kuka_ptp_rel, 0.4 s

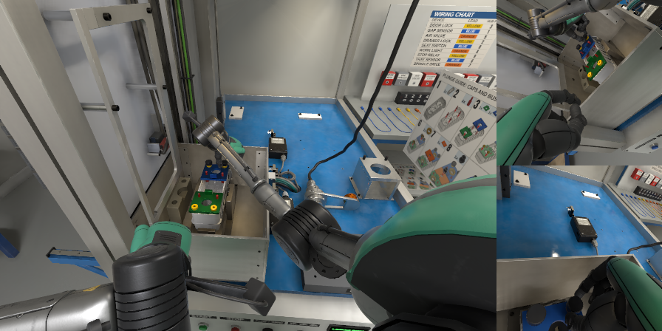R joints 43 14 -11 67 -16 -86 82, 639 -359 980, 25 5 -97, 24 -97 1, 10, tips 15 29 125, 15 65 125, 6 43 74, -10 40 66, -21 39 60. L joints 81 15 -91 130 34 -103 69, 319 -62 1072, 26 25 -93, -83 55 -9, 0, tips 33 -78 95, 29 -110 121, 5 -40 64, -10 -37 59, -22 -38 54. Torso joints 364. Base. Head -36 36. Camera 83 -51 1437, 65 -47 -60, -58 -81 2

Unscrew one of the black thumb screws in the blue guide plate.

R: PTP_REL {A1 0.08, A2 4.22, A3 -1.48, A4 0.89, A5 10.46, A6 5.15, A7 -23.56}
R: GRIP(0.0)
R: SET_thumb({thumb_x 0.4, thumb_y 8.8, thumb_z -2.5})
R: SET_index({index_x 1.1, index_y -7.9, index_z -2.4})
R: SET_middle({middle_x 0.1, middle_y -0.2, middle_z -2.2})
R: SET_ring({ring_x 0.0, ring_y 0.0, ring_z -2.0})
R: SET_little({little_x 0.6, little_y -0.1, little_z -1.5})
L: PTP_REL {A1 0.00, A2 0.05, A3 0.00, A4 0.01, A5 0.00, A6 0.05, A7 -0.02}
